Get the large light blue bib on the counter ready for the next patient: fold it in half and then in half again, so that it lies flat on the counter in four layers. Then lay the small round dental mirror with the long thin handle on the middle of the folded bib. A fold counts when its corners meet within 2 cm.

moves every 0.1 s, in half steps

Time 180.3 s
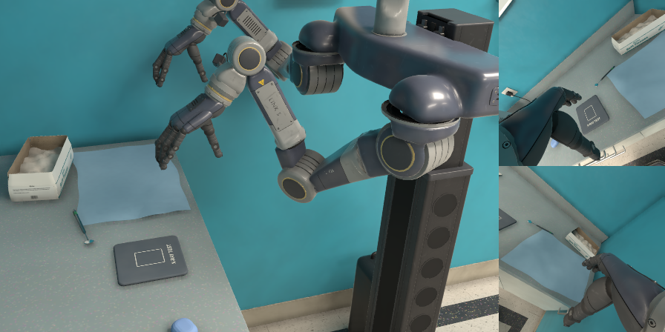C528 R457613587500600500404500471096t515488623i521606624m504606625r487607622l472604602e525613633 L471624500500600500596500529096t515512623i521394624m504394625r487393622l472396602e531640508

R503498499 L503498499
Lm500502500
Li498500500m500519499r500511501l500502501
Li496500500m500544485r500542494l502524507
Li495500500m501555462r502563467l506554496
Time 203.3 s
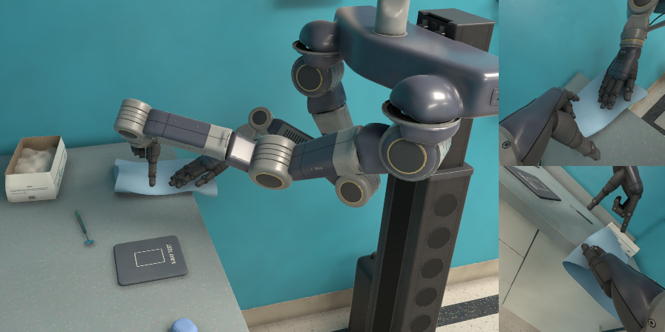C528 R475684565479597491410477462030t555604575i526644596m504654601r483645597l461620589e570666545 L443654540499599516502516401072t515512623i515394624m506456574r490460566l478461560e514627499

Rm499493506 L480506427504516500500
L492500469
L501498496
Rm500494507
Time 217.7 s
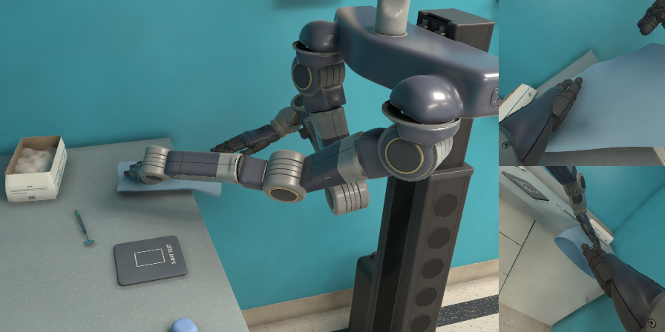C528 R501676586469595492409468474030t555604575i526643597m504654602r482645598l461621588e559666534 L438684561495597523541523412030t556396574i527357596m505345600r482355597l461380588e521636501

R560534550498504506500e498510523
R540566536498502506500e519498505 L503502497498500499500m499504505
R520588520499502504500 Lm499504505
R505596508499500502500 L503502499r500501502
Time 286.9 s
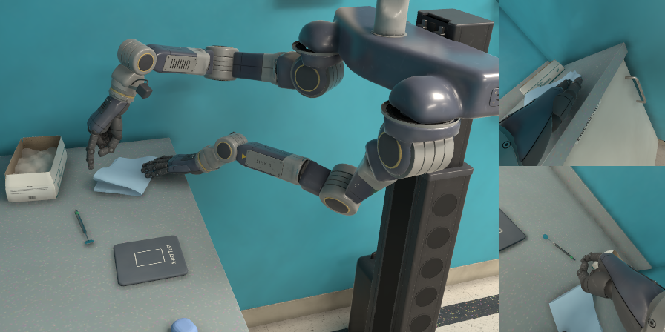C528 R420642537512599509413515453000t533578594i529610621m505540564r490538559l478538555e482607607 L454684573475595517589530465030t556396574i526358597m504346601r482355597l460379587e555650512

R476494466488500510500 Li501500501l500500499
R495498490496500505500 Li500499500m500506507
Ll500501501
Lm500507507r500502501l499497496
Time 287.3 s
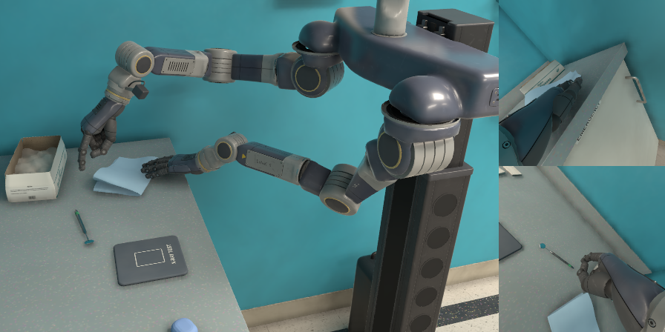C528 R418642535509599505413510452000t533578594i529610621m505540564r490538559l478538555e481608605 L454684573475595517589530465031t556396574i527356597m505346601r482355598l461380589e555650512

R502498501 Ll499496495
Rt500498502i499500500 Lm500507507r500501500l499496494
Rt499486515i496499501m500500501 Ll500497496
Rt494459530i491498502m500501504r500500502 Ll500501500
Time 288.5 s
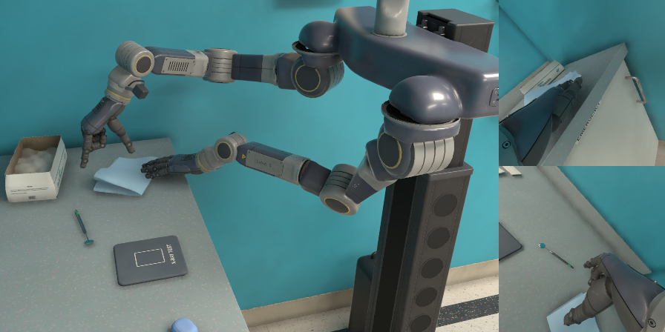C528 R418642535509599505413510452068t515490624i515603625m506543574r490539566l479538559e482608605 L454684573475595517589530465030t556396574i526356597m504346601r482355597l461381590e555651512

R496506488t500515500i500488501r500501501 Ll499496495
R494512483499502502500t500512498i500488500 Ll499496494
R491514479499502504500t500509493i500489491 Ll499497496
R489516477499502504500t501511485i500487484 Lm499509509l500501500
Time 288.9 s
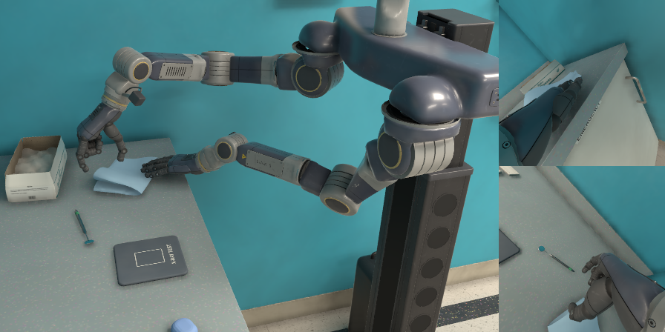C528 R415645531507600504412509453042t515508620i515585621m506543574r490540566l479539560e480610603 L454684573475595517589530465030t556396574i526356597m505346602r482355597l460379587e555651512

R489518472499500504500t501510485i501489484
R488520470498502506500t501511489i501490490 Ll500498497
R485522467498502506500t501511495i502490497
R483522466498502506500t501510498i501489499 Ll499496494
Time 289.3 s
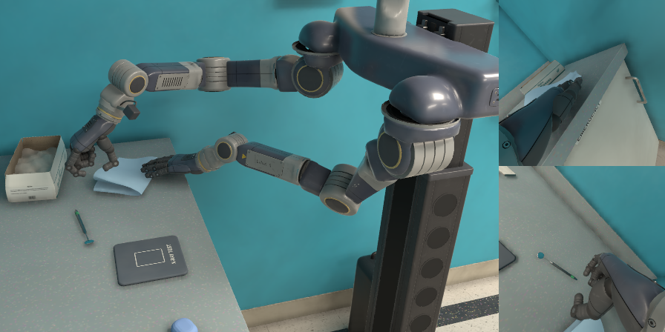C528 R412650524504600503411505454021t517522607i517571608m506543574r490540566l479539560e478612598 L454684573474595517589530465030t556396574i526356597m504347602r482355597l461380589e555651512

R485522467496502505500t500505499i500498499 Lm499508508l499497496
R486520469t500507498i501493497m500500498r500501498l500501498
R487520472499502504500t500501500i500497500m499500500r500501500l500501500 Ll500501501
R490518475i500496500m500500499e494504483 Ll500498497
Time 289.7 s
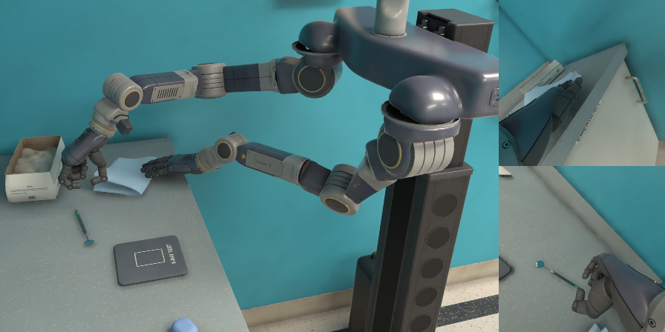C528 R408655517502600501411502455011t517528606i518565607m506543573r490541565l478540559e476615593 L454684573474595517589530465030t556396574i526356597m504347602r482355597l461380589e555651512

R492516480499500504500t501507498i502489497m500500498r500500498l500500499e496504488
R491518484499500504500t500501500i500499500m500500501r500499500l500499500e496506488
R493520485t501508498i501494498m500500499r500500499l501500499
R495522485t500498502i499506503m500500502r500500502l501500501
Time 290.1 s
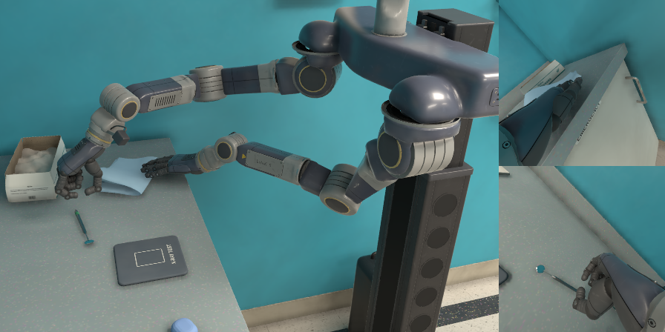C528 R406659514500600500411500455004t517533605i519560605m506543573r490540565l479539559e475616590 L454684573474595517589530465030t556396574i526356597m504346602r482355597l461379588e555650512

R494526487i499504502r500500501 Lm500509508l499498497
R493524489
R495520490
R498518493
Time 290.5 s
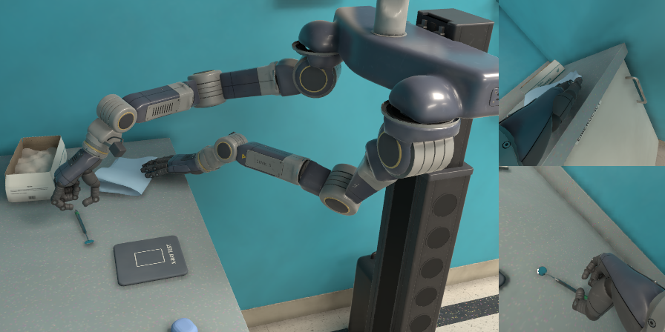C528 R404665512501600500411501455009t517530607i518564608m506543574r490540566l479539559e474618587 L453684573475595517589530465030t556396574i526356597m505347601r482355597l461379588e555650512

R498514495
R498508495 Lm499508509
hold
hold
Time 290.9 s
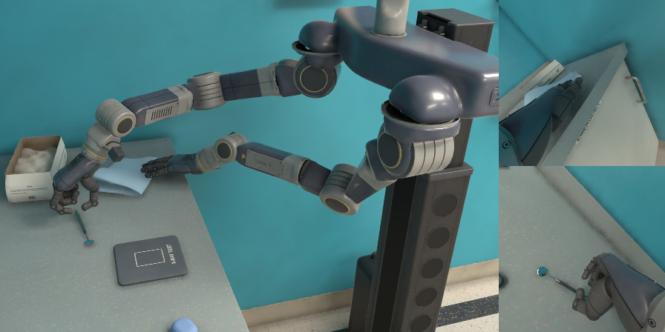C528 R404666511500600500411500455009t517530607i518564608m506543574r490540566l479539559e474619586 L454684573475595517589530465030t556396574i526356597m504347602r482355597l461379588e555650512

R503502499
R502524501
R504546501
R504548500e505518498
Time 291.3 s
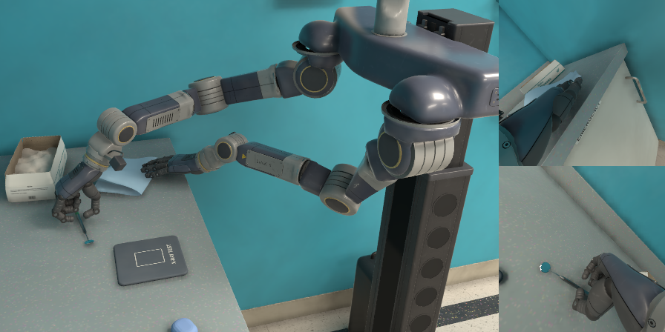C528 R404673511501600500411501455009t517530607i518564608m506543574r490540566l479539559e475622586 L454684573474595517589530465030t556396574i526356597m504347602r482355597l461379588e555650512

R503534499
R503518499
hold
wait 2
Rt500505500i500496501
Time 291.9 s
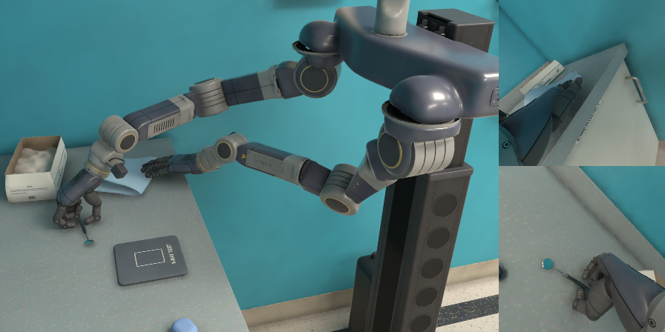C528 R404676511500600500410500455009t517530606i518564607m506543574r490540566l479539559e475624585 L454684573474595517589530465030t556396574i526356597m504347602r482355597l461379588e555650512

hold
Ri500496501
Ri500495500 Lm500508509
hold
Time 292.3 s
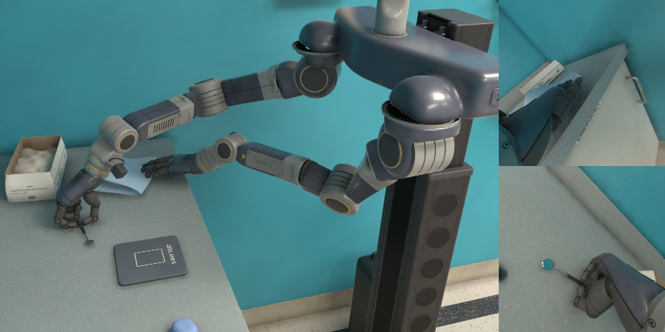C528 R404676511500600500411500455002t517535606i518560607m506543574r490540566l479539559e475624585 L454684573474595517589530465030t556396574i526356597m504346602r482355597l461379588e555650512

Rt500501500i500495500
Rt500502500i500496501
Ri500496501 Ll500501501
Rt501500499i500500499 Ll500498497
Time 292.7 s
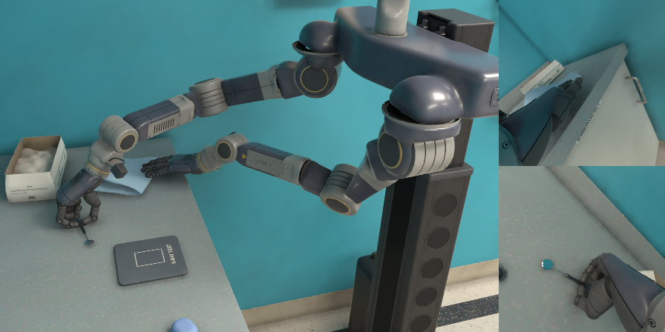C528 R404676511500600500411500455000t517535607i519556608m506543574r490540566l479539559e475624585 L454684573474595518589530465030t556396574i526356597m504346602r482355597l461380588e555650512

Rt501502498i501498498m500500497r500500497l500500498
Lm499509508
Rt500503499i500497500m500500497r500500497l500500497
Ri500497500m500500497r500500497
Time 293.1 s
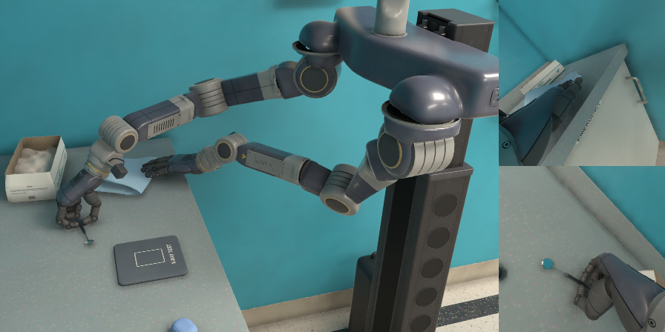C528 R404676511500600500410500455000t518536606i519556607m506543571r490540563l479539557e475624585 L454684573474595518589530465030t556396574i526356597m504347602r482355597l461379588e555650512

Rm500500497l501500498
Rm500500497r500500497l501501498
R502494501i500497499m500500497r500500497l500501498 Ll499498497
R502482501m500500497l500500498
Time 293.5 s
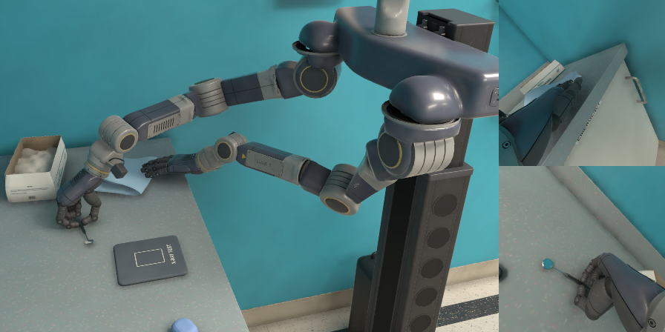C528 R404676511500600500410500455000t517536606i519556607m506543567r491540560l479540554e475624585 L454684573474595517589530465030t556396574i526356597m504347602r482355597l461379588e555650512

R504466501500502500500t501503499i501496499r499501498l500501498
R509458505m500501498
R513450511500504500500 Lm500508509
R517436517500506500500t500504498r500502499e501474522
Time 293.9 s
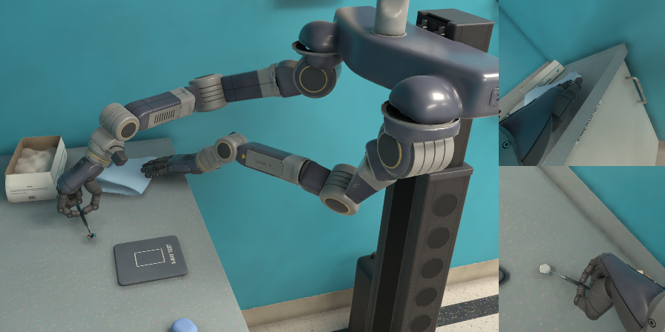C528 R405668513500600500410500457000t518536606i519555608m506544565r490541558l479541553e475621588 L454684573474595517589530465030t556396574i526356597m504347602r482355597l461380588e555650512

R521428531500510500500e502464530
R524428550501514496500
R526442567502520494500
R526466584503526492500
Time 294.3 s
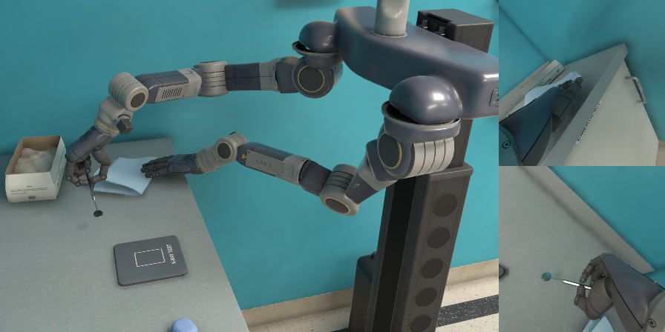C528 R410653523502600500405502467000t518536606i519555608m506544565r490543557l479541552e477614597 L454684573474595518589530465030t556396574i526356597m505346602r482355597l461380588e555651512

R524486596503528491500e530490552 Lm499508508
R523496600504530489500e533490550
R525498601502530488500e536498547
R525498599502530490500e538500546
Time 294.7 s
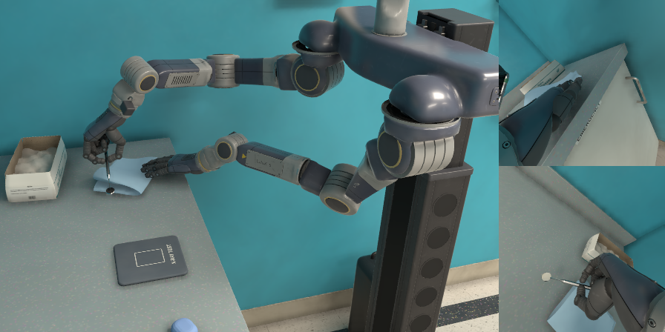C528 R415651545509600501401510490000t518536606i519555608m506544565r490543557l479541552e485613608 L454684573474595518589530465030t556396574i526356597m504347602r482355597l461379588e555650512

R523508594502528490500e540504542
R521528587502526490500t500504499i500496498e540514536
R517548570501522492500e537526527
R512560549500514496500e529530515
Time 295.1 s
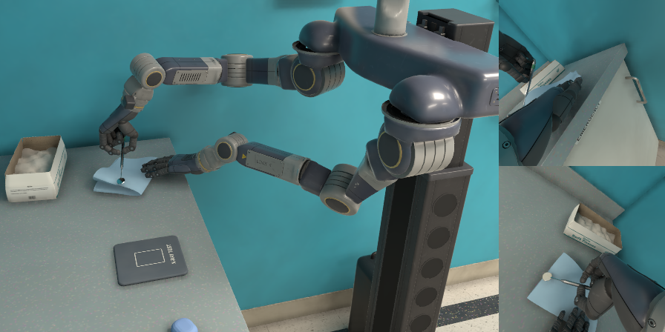C528 R420657565516599499402516509000t517536607i519555608m506544565r490543557l479541552e494616616 L454684573474595517589530465030t556396574i526356597m504347602r482355597l461379588e555650512

R505562534501508498500e524530509
R500556523500504500500e518526504
R496546518500502500500
R494538515
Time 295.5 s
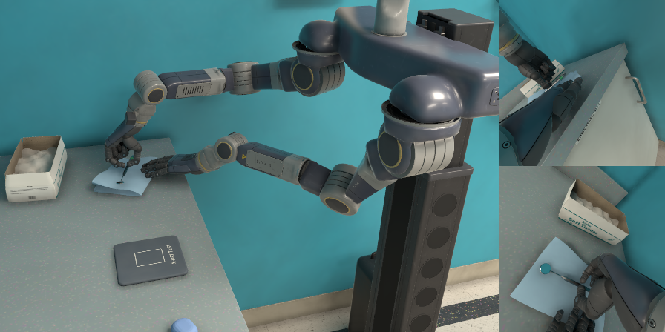C528 R420670571517598497402517514000t517536607i519555608m506544564r490543557l479541552e498622618 L454684573474595518589530465030t556396574i526356597m504347602r482355597l460379588e555650512

R497524509
R499510502
hold
hold
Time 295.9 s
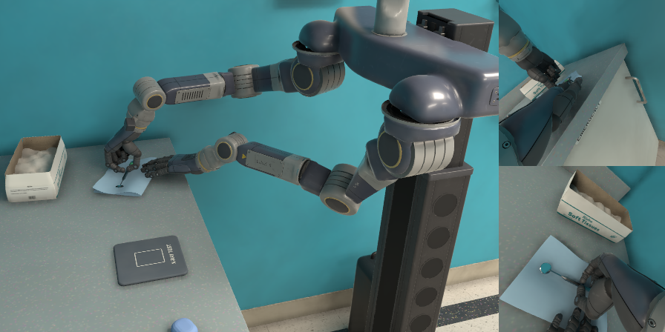C528 R419673572517598498402517514000t517536607i519555608m506544564r490543557l479541552e499623617 L454684573474595518589530465030t556396574i526356597m504347602r482355597l460379588e555650512

Ll500501501
R502496501 Ll500498497
R502490501
R502490501
R500494504
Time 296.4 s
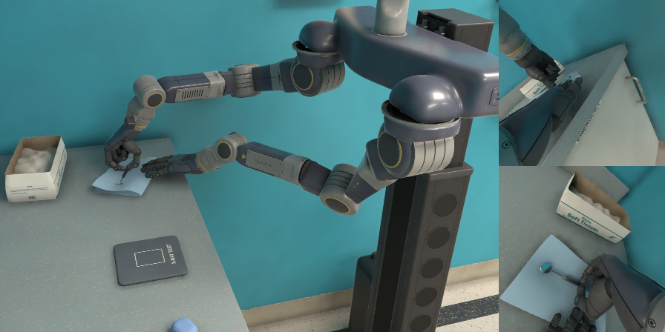C528 R419672572517598498402517514000t517536607i519555608m506544564r490543557l479541552e499623618 L454684573474595518589530465030t556396574i526356597m504347602r482355597l461380588e555650512

R501498509
R501500509
R502502505
R503504503
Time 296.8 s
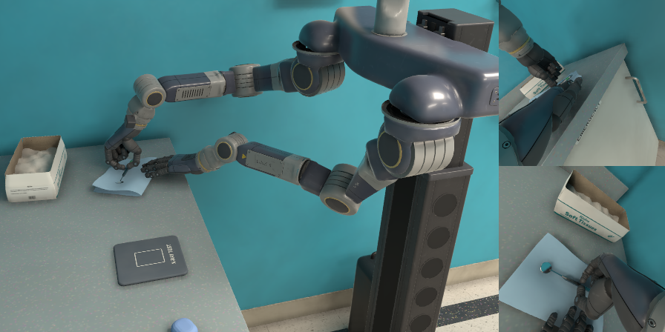C528 R419672574517598497402517514000t517536607i519555608m506544564r490543557l479541552e499623618 L454684573474595517589530465030t556396574i526356597m504347602r482355597l461379588e555650512

L505504498
R502502501 L505494498
R503500499 L507486498
L511482498m500507507
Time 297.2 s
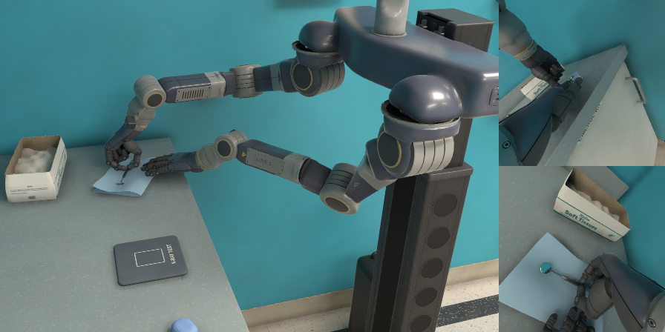C528 R419673574517598498402517514000t517536607i519555608m506544564r490543557l479541552e500624618 L454683573475595517589529465028t556396574i526356597m504350606r482355597l461379588e555650513

L520478497m500504504e514494509
L531476497m500501501
L544474497m500497497
L555476495m500494494
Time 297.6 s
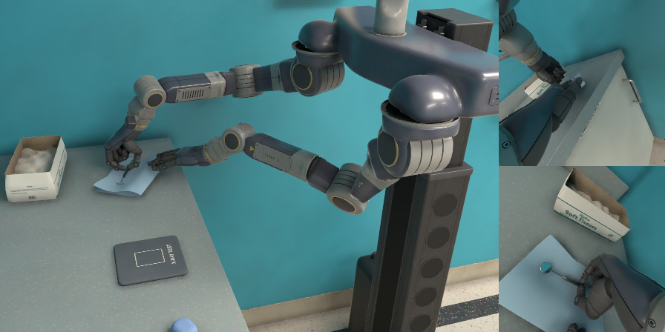C528 R419673574517598498402517514000t517536607i519555608m506544564r490543557l479541552e500623618 L460678573476596517589528465027t556396574i526356597m504353608r482355597l461379588e561651513

L549480495m500494494
L525490496
hold
hold
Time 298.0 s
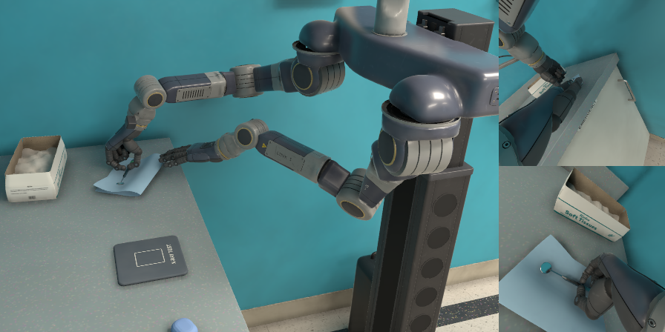C528 R419673574517598498402517514000t517536607i519555608m506544564r490543557l479541552e500623618 L466675572477596517589528465030t556396574i526356597m504347603r482355597l461379588e565653512

Ll500501501
L495498496l499498497
L483500489500502500500
L475508487500504500500
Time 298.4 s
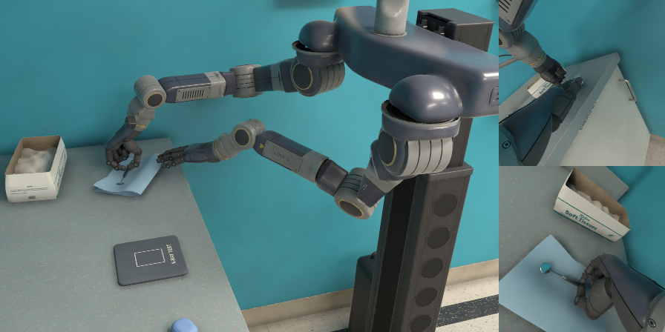C528 R419673574517598498402517514000t517536607i519555608m506544564r490543557l479541552e500623618 L464676571477596516589528464030t556396574i526356597m504347603r482355597l461380589e563653512

L474518490500506500500
L477524494500506500500
L481526493502504501500
L488526493
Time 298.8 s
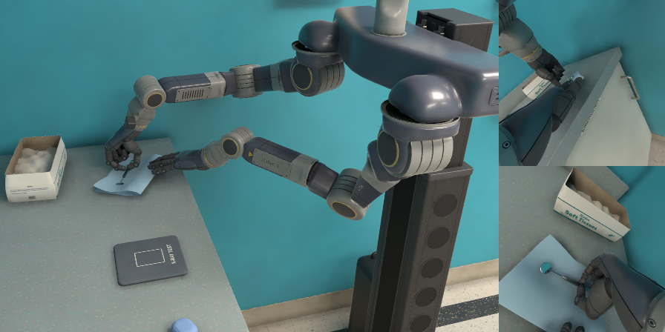C528 R419673574517598498402517514000t517536607i519555608m506544564r490543557l479541552e500623618 L459681570478596518588527461030t556396574i526356597m504347603r482355597l460379588e559653511

L491522495500502500500
L494518498
L496514499
L500512500m500502502
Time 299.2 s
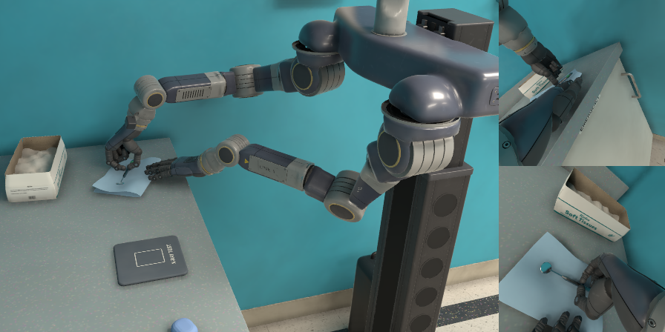C528 R419673574517598498402517514000t517536607i519555608m506544564r490543557l479541552e500623618 L457684570477596518587528460031t556396574i526356597m504344599r482354597l460379588e557653510

hold
Lm500504504
Lm500504505r500502502
Lm500505506
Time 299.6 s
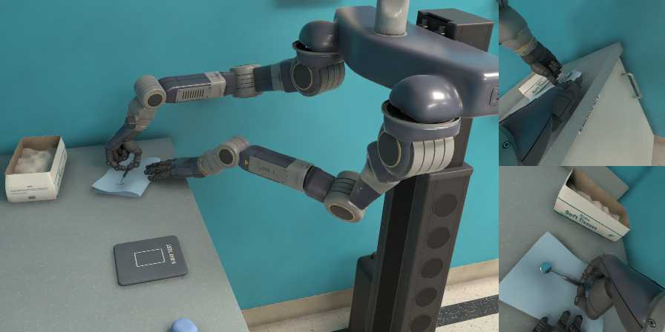C528 R419673574517598498402517514000t517536607i519555608m506544564r490543557l479541552e500624618 L456685570476595518587529460031t556396574i526356597m504344599r482354596l460379588e558653510

Rt500502499i500498499 Lr500503502
Rt501500500i500499500 Lm500506506l500501501
Rt500498500i500502500 Lm500506507r500503503l500498497
Rt500497500i500503500 Lm500506507
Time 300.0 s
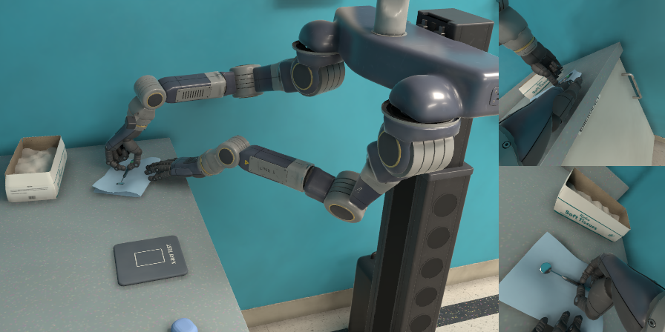C528 R419673574517598498402517514000t517535607i519555608m506544564r490543557l479541552e500624618 L456685570476595518587529460031t556396574i526356597m504345600r482355596l461380589e558654509

Rt500495500i499507500m500500501r500500501l500500501 Lm500506507
Rt500494501i499509500m500499505r500500502l500498503 Lm500507508
Rt500496500m500499507r500497504l501498503
Rm500500506r500498504l500499502 Lm500507508r500502503
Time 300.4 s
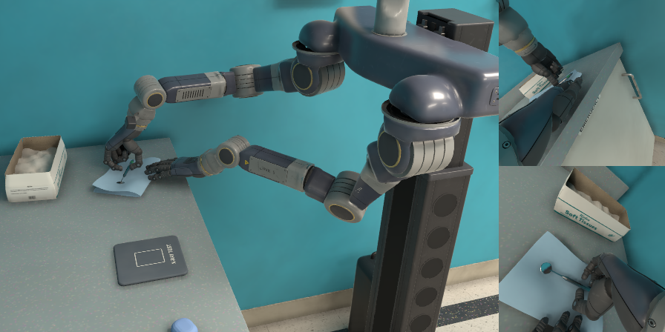C528 R419673574517598498402517514010t517529607i518564608m506543570r490541560l479539555e500624618 L456684570476595519587530460031t556396574i526356597m504345601r482355597l461379588e558654509

Rt500500499m500500505r500499502l500500502
Rr500500502l500500502 Lm500508508
Rr500500502
Rr500500502l500500502
Rr500500502
Rr500500502l500500502
